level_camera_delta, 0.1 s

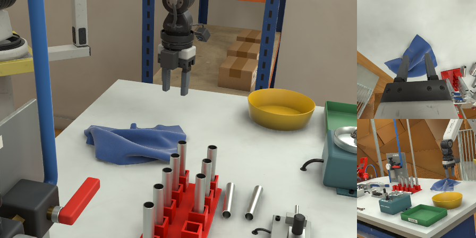R 9 375 937, 0 100 0, 88 0 -48, 33. Camera 1374, 2 43 90, 100 -4 0

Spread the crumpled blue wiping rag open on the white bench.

R498539493500497500481
